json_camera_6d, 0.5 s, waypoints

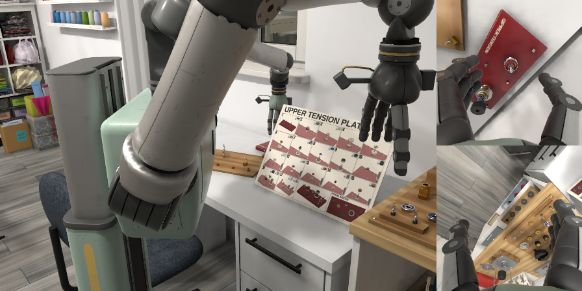R 289 4 674, 4 93 35, 11 -36 93, 126, tips 0 -75 145, 23 74 147, 0 74 147, -23 74 147. L 253 -76 1660, 4 93 35, 32 -34 88, 91, tips 0 58 146, 23 -53 147, 0 -51 147, -23 -53 147. Base. Camera 629, -4 -93 -35
{"right": {"position": [0.289, 0.004, 0.674], "rotation": [-0.993, -0.007, 0.119, 0.114, -0.355, 0.928], "gripper": 0.126, "thumb": [0.000, -0.075, 0.145], "index": [0.023, 0.074, 0.147], "middle": [0.000, 0.074, 0.147], "ring": [-0.023, 0.074, 0.147]}, "left": {"position": [0.253, -0.076, 1.660], "rotation": [-0.945, -0.084, 0.316, 0.325, -0.345, 0.881], "gripper": 0.091, "thumb": [0.000, 0.058, 0.146], "index": [0.023, -0.053, 0.147], "middle": [0.000, -0.051, 0.147], "ring": [-0.023, -0.053, 0.147]}, "base": [0.000, 0.000, 0.000]}

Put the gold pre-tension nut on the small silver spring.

{"right": {"position": [0.289, 0.003, 0.674], "rotation": [-0.993, -0.006, 0.120, 0.114, -0.355, 0.928], "gripper": 0.126, "thumb": [0.000, -0.075, 0.145], "index": [0.023, 0.074, 0.147], "middle": [0.000, 0.074, 0.147], "ring": [-0.023, 0.074, 0.147]}, "left": {"position": [0.213, -0.082, 1.650], "rotation": [-0.998, 0.051, -0.030, -0.045, -0.352, 0.935], "gripper": 0.056, "thumb": [0.000, 0.043, 0.145], "index": [0.023, -0.031, 0.147], "middle": [0.000, -0.029, 0.147], "ring": [-0.023, -0.031, 0.147]}, "base": [0.000, 0.000, 0.000]}
